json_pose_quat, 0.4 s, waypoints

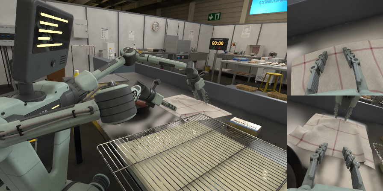R 497 431 939, 59 63 -51, 73 -68 -1, 54. L 684 613 943, 42 41 -81, 69 -72 0, 55. Camera 510 -400 1268, -18 93 -32, 98 20 5
{"right": {"position": [0.497, 0.431, 0.939], "rotation": [0.199, -0.797, -0.344, -0.454], "gripper": 0.054}, "left": {"position": [0.684, 0.613, 0.943], "rotation": [0.117, -0.882, -0.356, -0.287], "gripper": 0.055}}

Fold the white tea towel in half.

{"right": {"position": [0.498, 0.432, 0.928], "rotation": [0.199, -0.798, -0.346, -0.451]}, "left": {"position": [0.685, 0.614, 0.930], "rotation": [0.111, -0.884, -0.357, -0.281]}}
